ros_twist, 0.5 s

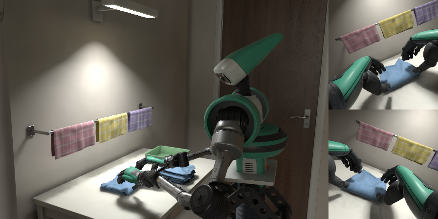R 489 29 880, 56 32 -76, 82 -7 57, 38, tips 15 20 124, 21 73 126, 4 73 125, -13 74 121, -28 76 109. L 489 132 878, 49 -40 -77, -82 8 -56, 38, tips 15 -20 124, 21 -73 125, 4 -73 125, -13 -74 122, -28 -76 109. Base. Camera -149 1234 1414, 39 -91 -15, -92 -40 1

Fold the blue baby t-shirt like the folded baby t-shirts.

right_twist: {linear: {x: 0.006, y: 0.000, z: -0.051}, angular: {x: 0.00, y: 0.00, z: 0.00}}
right_gripper: {position: 0.038}
right_thumb: {thumb_x: 0.000, thumb_y: 0.000, thumb_z: 0.000}
right_index: {index_x: 0.000, index_y: 0.000, index_z: 0.000}
right_middle: {middle_x: 0.000, middle_y: 0.000, middle_z: 0.000}
right_ring: {ring_x: 0.000, ring_y: 0.000, ring_z: 0.000}
right_little: {little_x: 0.000, little_y: 0.000, little_z: 0.000}
left_twist: {linear: {x: 0.005, y: -0.002, z: -0.051}, angular: {x: 0.00, y: 0.00, z: 0.00}}
left_gripper: {position: 0.038}
left_thumb: {thumb_x: 0.000, thumb_y: 0.000, thumb_z: 0.000}
left_index: {index_x: 0.000, index_y: 0.000, index_z: 0.000}
left_middle: {middle_x: 0.000, middle_y: 0.000, middle_z: 0.000}
left_ring: {ring_x: 0.000, ring_y: 0.000, ring_z: 0.000}
left_little: {little_x: 0.000, little_y: 0.000, little_z: 0.000}
cmd_vel: {linear: {x: 0.000, y: 0.000}, angular: {z: 0.000}}
